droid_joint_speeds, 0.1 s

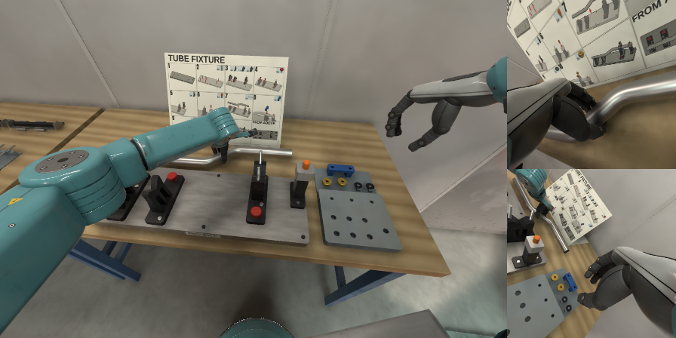R joints 97 93 -63 131 88 -76 31, 398 -357 1098, 0 0 -100, 98 18 0, 30, tips 15 24 124, 24 70 125, 6 69 126. L joints 85 -1 -91 54 42 -75 84, 644 19 870, -1 0 -100, -94 -35 0, 29, tips 15 -24 125, 24 -68 126, 7 -67 125. Torso joints 284. Base. Camera 155 -13 1337, 66 -11 -75, -17 -99 0

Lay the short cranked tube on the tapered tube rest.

[0.00, 0.01, 0.00, 0.00, 0.00, 0.01, 0.00, 0.69, 0.000, 0.000, 0.000, 0.000, 0.000, 0.000, 0.000, 0.000, 0.000, 0.16, 0.06, 0.13, 0.18, 0.08, -0.22, -0.07, 0.86, 0.000, 0.000, 0.000, 0.000, 0.000, 0.000, 0.000, 0.000, 0.000, 0.001, 0.000, 0.000, 0.00]
